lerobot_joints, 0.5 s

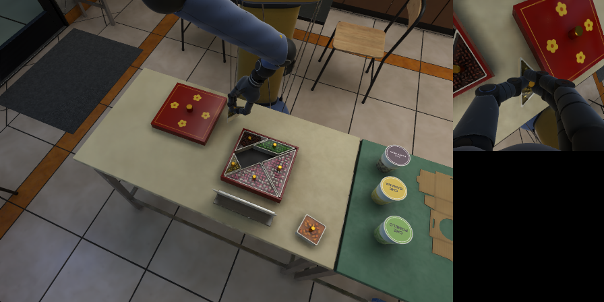R joints 94 16 -133 122 -75 -13 -23, 509 -187 901, -1 -40 -92, -79 -56 25, 0, tips 0 -10 174, 15 0 174, -15 17 178. Torso joints 878. Base. Camera 1228 -213 1817, -48 -1 -88, -1 100 0
{"j1.pos": 93.6, "j2.pos": 15.7, "j3.pos": -132.7, "j4.pos": 121.9, "j5.pos": -75.2, "j6.pos": -12.5, "j7.pos": -22.9, "grip.pos": 0, "thumb_x.pos": 0.0, "thumb_y.pos": -10.2, "thumb_z.pos": 174.4, "index_x.pos": 15.2, "index_y.pos": 0.1, "index_z.pos": 174.5, "middle_x.pos": -15.2, "middle_y.pos": 17.2, "middle_z.pos": 178.1, "t1.pos": 878.2, "forward.pos": 0.0, "left.pos": 0.0, "turn_left.pos": 0.0}

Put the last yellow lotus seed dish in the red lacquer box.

{"j1.pos": 95.2, "j2.pos": 15.3, "j3.pos": -132.1, "j4.pos": 123.1, "j5.pos": -75.8, "j6.pos": -12.4, "j7.pos": -25.6, "grip.pos": 0, "thumb_x.pos": 0.0, "thumb_y.pos": 7.8, "thumb_z.pos": 165.4, "index_x.pos": 15.2, "index_y.pos": -8.9, "index_z.pos": 169.5, "middle_x.pos": -15.2, "middle_y.pos": -2.9, "middle_z.pos": 170.1, "t1.pos": 878.3, "forward.pos": 0.1, "left.pos": -0.2, "turn_left.pos": 0.0}
